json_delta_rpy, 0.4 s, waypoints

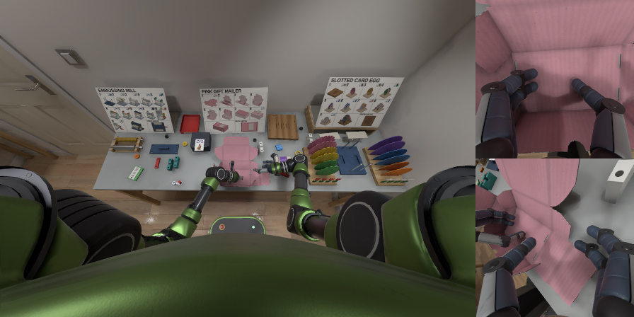R 459 -134 63, 32 66 -68, 59 -70 -40, 68, tips 0 -38 145, 12 57 147, -12 38 146. L 419 33 21, 35 -1 -94, -17 -98 -5, 52, tips 0 35 145, 12 -34 146, -12 -34 146. Base. Head 0 64. Camera 91 0 951, 43 0 -90, 0 -100 0

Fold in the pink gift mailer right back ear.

{"right": {"position": {"x": 31.2, "y": 26.7, "z": -25.8}, "rotation": {"roll": 0.0, "pitch": 0.0, "yaw": -0.5}, "grip": 0.37, "thumb": {"thumb_x": 0.0, "thumb_y": 16.0, "thumb_z": -3.0}, "index": {"index_x": 0.0, "index_y": -13.0, "index_z": 1.0}, "middle": {"middle_x": 0.0, "middle_y": -12.2, "middle_z": -1.0}}, "left": {"position": {"x": -0.2, "y": 0.8, "z": -9.4}, "rotation": {"roll": 0.2, "pitch": 0.1, "yaw": 0.1}, "grip": 0.51, "thumb": {"thumb_x": 0.0, "thumb_y": 9.0, "thumb_z": 1.0}, "index": {"index_x": 0.0, "index_y": -0.7, "index_z": 0.1}, "middle": {"middle_x": 0.0, "middle_y": -6.0, "middle_z": 2.0}}, "head": {"pan": 0.1, "tilt": 0.0}}
